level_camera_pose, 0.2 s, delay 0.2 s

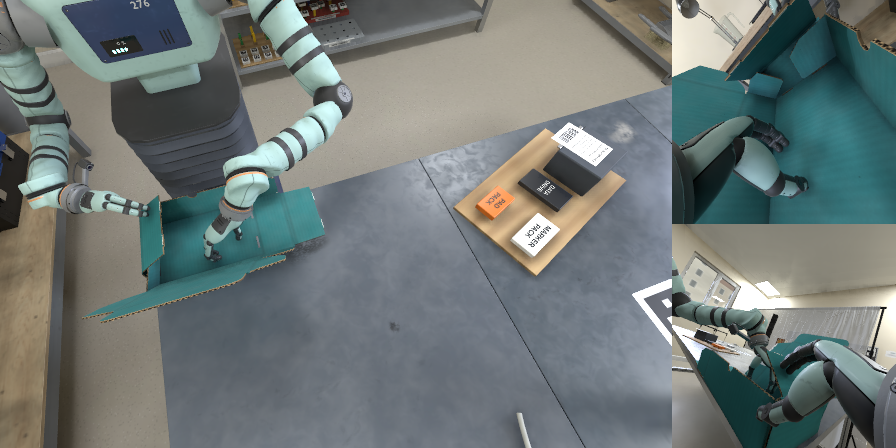R -432 639 387, 80 60 5, 54 -68 -49, 56, tips 13 5 105, 17 73 105, 4 74 105. L -258 708 330, 0 100 -1, 71 1 70, 46, tips 13 -11 105, 18 -69 105, 4 -70 106. Base. Camera 1483, -1 88 47, 100 2 0
R392660347580560505554432451056t500500500i500500500m500500500 L436677333500600499571501570046t500500500i500500500m500500500 B500500500

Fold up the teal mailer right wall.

R392660346580559505553432450060t500498500i500503500m499503501 L436680333501600501572499570032t500496500m500501501
